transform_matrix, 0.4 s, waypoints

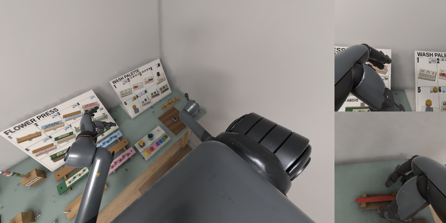R 425 -524 835, 51 0 -86, -39 -89 -24, 22, tips 17 20 123, 26 73 125, 6 44 75, -13 40 67. L 548 -8 1073, 42 -64 -65, -91 -29 -30, 96, tips 17 13 122, 29 -106 123, 6 -107 125, -18 -107 121. Base. Camera 108 -47 1535, 48 -38 -79, -62 -78 0
right matrix: 0.767 -0.390 0.510 0.425 -0.456 -0.890 0.005 -0.524 0.452 -0.236 -0.860 0.835; gripper: 0.022; thumb: 0.017 0.020 0.123; index: 0.026 0.073 0.125; middle: 0.006 0.044 0.075; ring: -0.013 0.040 0.067
left matrix: -0.006 -0.909 0.418 0.548 -0.713 -0.289 -0.639 -0.008 0.701 -0.302 -0.646 1.073; gripper: 0.096; thumb: 0.017 0.013 0.122; index: 0.029 -0.106 0.123; middle: 0.006 -0.107 0.125; ring: -0.018 -0.107 0.121
base: 0.000 0.000 0.000

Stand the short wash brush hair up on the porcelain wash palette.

right matrix: 0.766 -0.390 0.511 0.426 -0.456 -0.890 0.004 -0.524 0.453 -0.236 -0.860 0.815; thumb: 0.017 0.019 0.124; middle: 0.006 0.043 0.074
left matrix: -0.007 -0.908 0.418 0.548 -0.714 -0.289 -0.638 -0.007 0.701 -0.303 -0.646 1.073
